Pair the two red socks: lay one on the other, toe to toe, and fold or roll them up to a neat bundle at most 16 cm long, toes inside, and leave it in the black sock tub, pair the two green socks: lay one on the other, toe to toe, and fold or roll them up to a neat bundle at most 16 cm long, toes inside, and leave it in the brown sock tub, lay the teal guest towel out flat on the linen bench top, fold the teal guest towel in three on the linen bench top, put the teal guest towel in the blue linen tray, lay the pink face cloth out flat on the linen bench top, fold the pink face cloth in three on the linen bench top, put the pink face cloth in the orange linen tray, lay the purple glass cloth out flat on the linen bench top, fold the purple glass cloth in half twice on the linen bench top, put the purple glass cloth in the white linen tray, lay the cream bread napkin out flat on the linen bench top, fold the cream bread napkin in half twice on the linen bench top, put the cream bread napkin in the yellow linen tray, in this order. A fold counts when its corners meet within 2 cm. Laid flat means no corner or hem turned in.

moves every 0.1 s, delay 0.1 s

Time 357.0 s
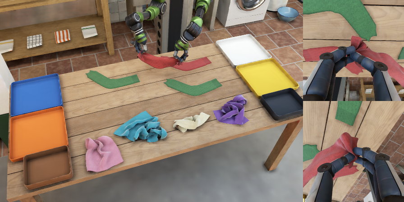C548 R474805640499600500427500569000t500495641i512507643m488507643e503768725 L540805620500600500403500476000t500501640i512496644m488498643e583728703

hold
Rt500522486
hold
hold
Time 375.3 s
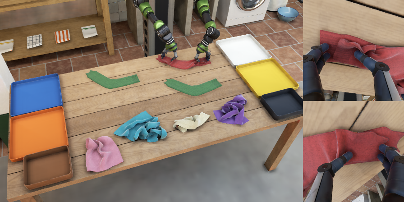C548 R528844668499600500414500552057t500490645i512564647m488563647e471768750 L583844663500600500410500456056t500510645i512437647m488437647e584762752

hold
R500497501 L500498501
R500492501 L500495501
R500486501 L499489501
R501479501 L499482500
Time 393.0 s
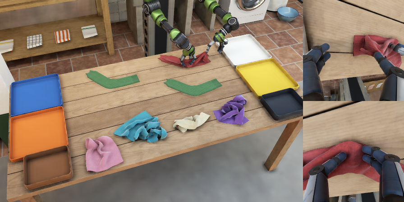C548 R559844655500600500401500483035t500475645i512527647m488528647e492765719 L606829673472595488413470461100t500557647i512439647m488439647e593763760

Rt500505499m500501500 L497500499t500499500
Rt500504499 Lt500501500
Rt500503499m500501499 L500497500498500503500t500502500
Lt500502499
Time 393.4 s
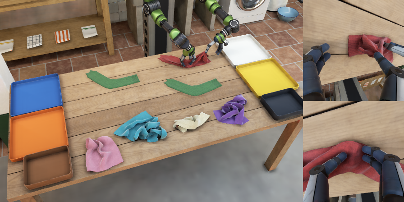C548 R559844655500600500401500483035t500476645i512527647m488528647e492765719 L604830672463591483417460462101t500557647i512439647m488439647e595763759

Rt500502500 Lt500502499
Rt500502500 Lt500502499
Rt500501500i500501500
Rm500501501 Lt500501500
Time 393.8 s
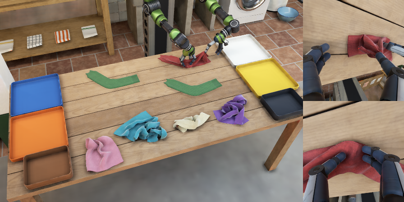C548 R558844655500600500401500483037t500474645i512527647m488528646e492765719 L604830672462591482417458462104t500561646i512439647m488439647e595763759

Rt500502500 Lt500501500
Rt500502500
hold
Lt500506501i500514500m500513500
Lt500513498i500517501m500517501
Lt500515497i500516500m500516500
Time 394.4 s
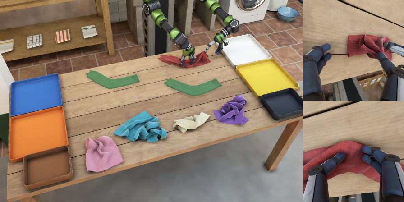C548 R558844655500600500401500483039t500472646i512528647m488527646e492765719 L604830672462591482417458462103t500565646i512446647m488445647e595763759

Lt500516495i500510500m500510500
Rt500501500m500502501 Lt500514495
Lt500513494
Rt500499500
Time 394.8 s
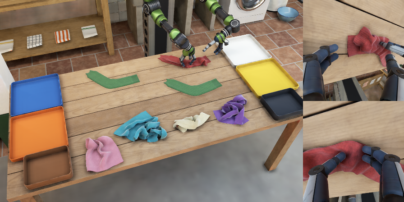C548 R558844655500600500401500483037t500473645i512528647m488527646e492765719 L605829672461590482418457462109t500584641i512458647m488458647e595763759

hold
Rt500499500
Rt500498500m500503501
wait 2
L496499500502501497500t500480508i500505500m500505500
Rt500498501m500504501 L493498498503501493500t500473508
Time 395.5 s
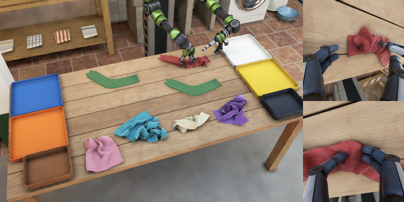C548 R558844655499600500401499483038t500472645i512528647m488527647e492765719 L605829672461590482418457462114t500590638i512459647m488458647e595763759

L488497496505501489500i500505500m500505500
Rt500497501 L485496495506501485500t500484502i500504500m500504500
L483495494507501483500t500488500
L483495494507501482500t500488500
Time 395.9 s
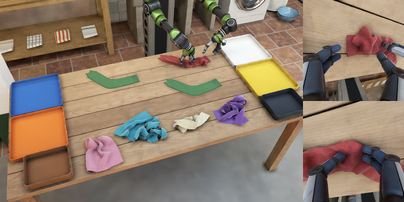C548 R558844655499600500401499483039t500472645i512528647m488527647e492765719 L601829671473595488413470461080t500562646i512464647m488464647e593763759

Rm500504500 L483495493507501482500t500489500
R499502501 L483495493507502482500t500488500
L486496494506501485500t500488500
Rm500503501 L489496496504501489500t500488500
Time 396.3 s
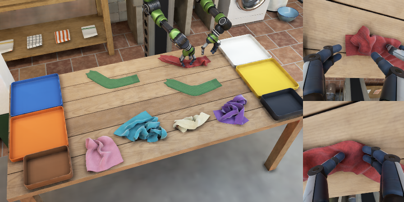C548 R558844655499600500401499483040t500471645i512528647m488529646e492765719 L597828669492600496408491461065t500547646i512465647m488465647e588764759

Lt500498500i500502499m500503499
Rm500502501 L497498500501500497500t500488499i500511498m500511498
Lt500498500i500501500m500501500
Rm500501501 Lt500487498i500507499m500507499
